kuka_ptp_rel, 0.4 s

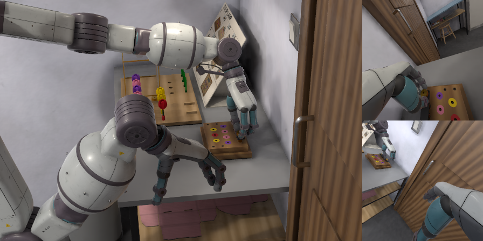R joints 20 0 31 137 15 -112 -22, 469 -376 258, 0 0 -100, 100 0 0, 119, tips 21 -13 152, 30 130 154, 6 130 155. L joints 76 11 -67 30 99 -66 -78, 865 58 84, 0 2 -100, -11 99 2, 16, tips 21 -40 152, 34 -80 155, 8 -74 153. Torso joints 554. Base. Camera 8 -1395 1068, 36 80 -49, 90 -42 -3

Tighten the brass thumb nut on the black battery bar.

R: PTP_REL {A1 0.03, A2 0.01, A3 -0.05, A4 -0.09, A5 -0.06, A6 0.04, A7 0.01}
L: PTP_REL {A1 -2.88, A2 8.71, A3 -4.17, A4 19.61, A5 -13.09, A6 15.78, A7 38.08}
L: GRIP(19.3)
L: SET_thumb({thumb_x 0.0, thumb_y 2.1, thumb_z 0.1})
L: SET_index({index_x 0.0, index_y -1.2, index_z 0.2})
L: SET_middle({middle_x 0.0, middle_y -1.4, middle_z 0.2})
